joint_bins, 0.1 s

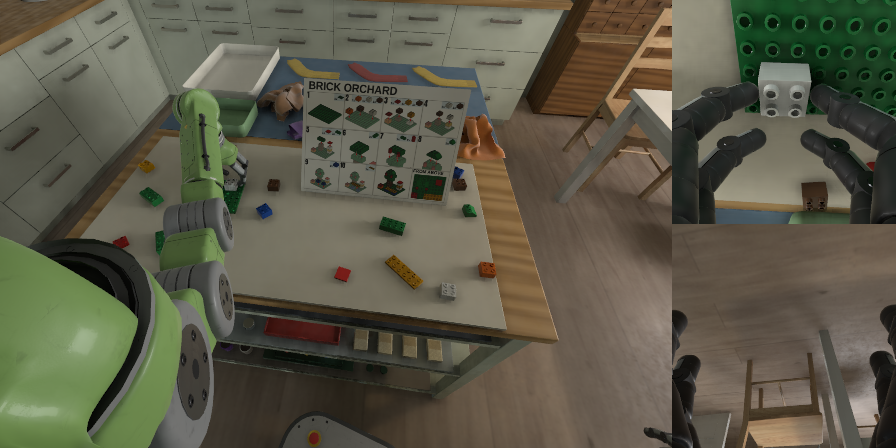R joints 52 -13 38 93 122 137 67, 306 -527 824, 3 -21 -98, 99 12 0, 126, tips 18 -74 147, 18 74 147, -18 74 147, -18 -74 147. L joints 37 46 17 43 42 -116 -67, 601 569 900, 18 7 -98, -35 94 0, 34, tips 18 25 147, 18 -25 147, -18 -21 146, -18 21 146. Torso joints 675. Base. Head 23 51. Camera 103 30 1516, 58 24 -78, 38 -92 0

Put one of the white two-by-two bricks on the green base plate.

128 128 128 128 128 128 128 255 128 128 128 128 128 128 128 128 128 128 128 128 128 127 128 128 128 127 128 79 128 128 128 128 128 128 128 128 128 128 128 128 128 128 128 128 128 128
